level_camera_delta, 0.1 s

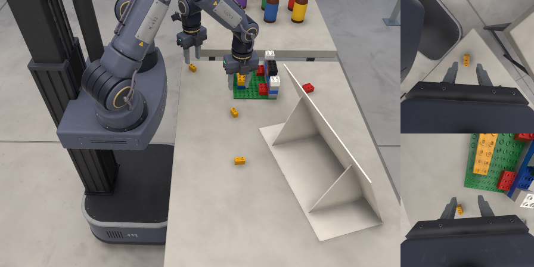R 134 773 921, 0 100 0, 97 0 22, 48. L -33 793 1109, 1 100 -1, 76 0 65, 42. Base. Camera 851, 0 75 67, 100 0 0

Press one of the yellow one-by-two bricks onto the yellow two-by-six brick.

R491503456499488500494 L500500500500500500500 B500500500
